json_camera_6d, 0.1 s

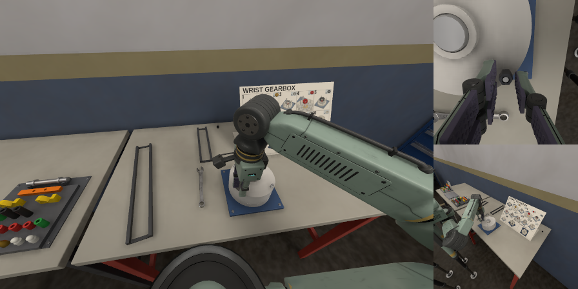R 75 130 442, 0 74 67, 10 67 -74, 20. Base. Head -8 42. Camera 488, 0 -74 -67
{"arm": {"position": [0.075, 0.130, 0.442], "rotation": [0.995, -0.062, 0.076, 0.098, 0.669, -0.737], "gripper": 0.020}, "base": [0.000, 0.000, 0.000], "head": [-0.140, 0.735]}

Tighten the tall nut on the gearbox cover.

{"arm": {"position": [0.075, 0.131, 0.440], "rotation": [0.805, -0.397, 0.440, 0.593, 0.540, -0.597], "gripper": 0.021}, "base": [0.000, 0.000, 0.000], "head": [-0.140, 0.735]}
